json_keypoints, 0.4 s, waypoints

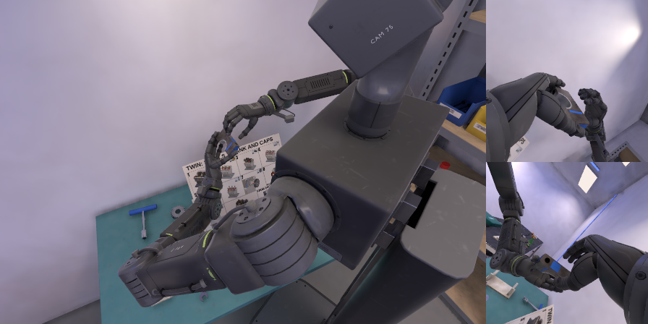R 423 -77 459, 24 62 -75, 26 70 67, 39, tips 13 13 104, 18 65 105, 3 65 105, -10 65 102, -23 68 91. L 431 -43 434, -25 -77 58, -97 23 -11, 81, tips 11 5 104, 17 -94 101, 2 -96 104, -11 -95 100, -23 -82 89. Base. Camera -23 361 976, 48 -50 -72, -75 -66 -4
{"right": {"points": [394.3, -152.2, 548.4, 415.0, -98.1, 439.2, 430.5, -56.9, 478.6], "thumb": [12.8, 13.5, 104.5], "index": [17.8, 65.0, 105.3], "middle": [3.1, 65.2, 105.3], "ring": [-10.4, 65.4, 101.8], "little": [-22.9, 67.6, 91.5]}, "left": {"points": [461.0, 50.1, 364.3, 382.5, -31.4, 428.5, 479.8, -54.2, 439.7], "thumb": [10.9, 4.6, 104.5], "index": [17.4, -94.3, 101.4], "middle": [2.4, -95.9, 103.7], "ring": [-10.8, -94.6, 99.6], "little": [-23.0, -82.5, 88.6]}, "base": [0.0, 0.0, 0.000]}

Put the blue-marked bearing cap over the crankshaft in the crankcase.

{"right": {"points": [399.4, -137.0, 527.8, 421.1, -81.7, 419.4, 436.2, -40.8, 459.5], "thumb": [12.9, 13.7, 104.5], "index": [17.7, 64.6, 105.3], "middle": [3.2, 64.8, 105.3], "ring": [-10.4, 65.1, 101.8], "little": [-22.9, 67.0, 91.4]}, "left": {"points": [460.9, 50.0, 365.0, 386.4, -32.4, 429.7, 475.7, -53.3, 440.1], "thumb": [8.2, -31.2, 104.0], "middle": [4.7, -65.7, 105.4], "ring": [-8.8, -78.8, 103.3], "little": [-23.0, -82.4, 88.7]}, "base": [0.0, -0.1, 0.000]}
